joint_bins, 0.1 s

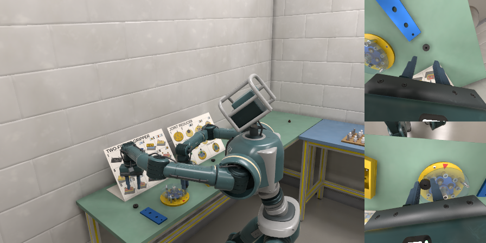R joints 85 16 -88 103 -94 92 -90, 388 -1 65, 0 -1 -100, 6 100 -1, 26. L joints 102 24 -106 62 105 -86 -31, 590 177 120, 0 0 -100, 92 39 0, 42. Torso joints 316. Base. Camera -203 1196 861, 42 -85 -31, -91 -42 -6

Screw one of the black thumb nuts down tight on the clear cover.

127 128 129 128 127 129 168 0 128 128 128 128 128 128 128 97 128 128 128 128
